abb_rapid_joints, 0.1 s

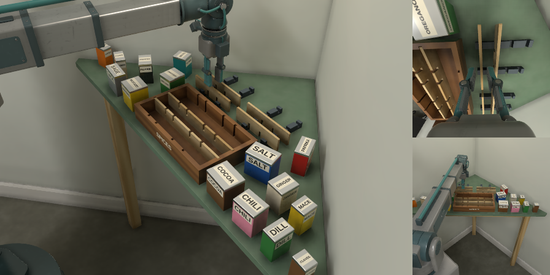R joints -34 90 113 170 0 -91 -100, 665 415 78, 0 0 -100, 72 69 0, 24. Torso joints 630. Camera 782 -543 711, -11 74 -66, 99 14 0
MoveAbsJ [-34.0,90.4,112.7,170.1,0.1,-90.5,-100.0], vmax, fine, tool0;
g_MoveTo 24.0;
Set_torso [630.0];

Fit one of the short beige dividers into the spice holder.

MoveAbsJ [-34.0,89.4,113.0,170.2,0.1,-89.5,-100.0], vmax, fine, tool0;
